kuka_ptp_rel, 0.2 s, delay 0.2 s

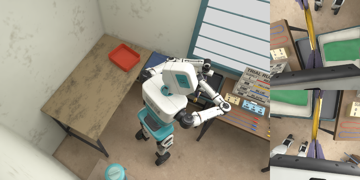R joints 84 20 -86 106 81 -102 65, 402 -68 962, 6 -15 -99, 35 -92 16, 4. L joints 76 6 -67 61 70 -94 72, 568 9 961, 5 -12 -99, -36 92 -13, 3. Torso joints 409. Base. Camera -534 -509 2596, 28 44 -85, 80 -59 -4

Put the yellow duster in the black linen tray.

R: GRIP(4.5)
L: GRIP(4.0)
SET_base({forward 48.0, left 0.0, turn_left 0.00})
